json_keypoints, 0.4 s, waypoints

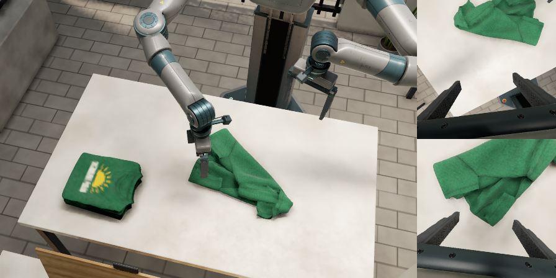R 695 -56 104, 0 0 -100, 87 50 0, 128. L 474 220 267, 6 -1 -100, -22 -98 0, 124. Base. Camera 1409 251 1405, -51 -20 -84, -37 93 0
{"right": {"points": [695.3, -56.0, 224.3, 630.7, -92.9, 104.6, 759.2, -19.5, 104.1]}, "left": {"points": [466.9, 221.9, 387.0, 458.0, 150.1, 267.2, 489.3, 290.6, 267.1]}, "base": [0.0, 0.0, 0.000]}

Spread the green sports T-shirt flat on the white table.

{"right": {"points": [705.8, -45.1, 219.1, 654.9, -98.9, 99.1, 756.7, 8.4, 99.0]}, "left": {"points": [480.7, 138.3, 331.1, 468.0, 68.7, 211.3, 515.4, 201.5, 212.1]}}
